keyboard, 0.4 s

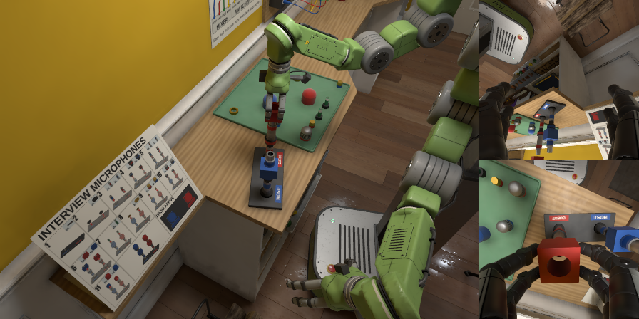R 110 697 803, 0 100 0, -10 0 -99, 46, tips 19 -31 146, 18 31 146, -18 31 146, -18 -31 146. L 193 765 295, -18 87 47, -94 0 -35, 126, tips 18 74 147, 18 -74 147, -18 -74 147, -18 74 147. Base. Camera 946, 0 76 65, 100 0 0

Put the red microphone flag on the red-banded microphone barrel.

R> f9 w1 x14
